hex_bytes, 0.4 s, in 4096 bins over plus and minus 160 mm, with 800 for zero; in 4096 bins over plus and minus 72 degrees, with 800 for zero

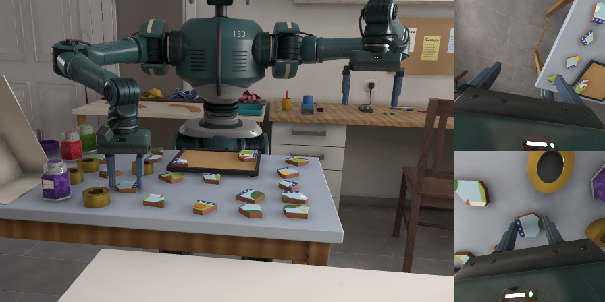R -227 322 880, 0 100 0, -100 0 -1, 52. L 358 141 997, 0 100 0, -100 0 3, 110. Base. Camera 343, 0 27 96, 100 -2 0

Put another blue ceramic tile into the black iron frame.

7F77F77AF8008007E3971800800800800800800000800800800
